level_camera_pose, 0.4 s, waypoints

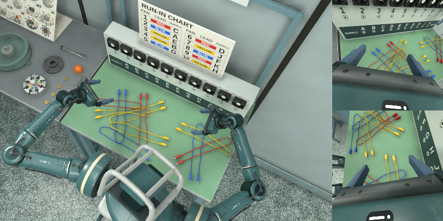R 217 1444 624, -65 70 28, 39 0 92, 107. L -231 1383 748, 69 53 49, 58 0 -82, 110. Base. Camera 1593, 4 90 43, 100 -4 0
R554861406435570528539500592107 L442846437569553549558500418110 B500500500

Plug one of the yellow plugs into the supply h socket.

R557878409435570528539500592049
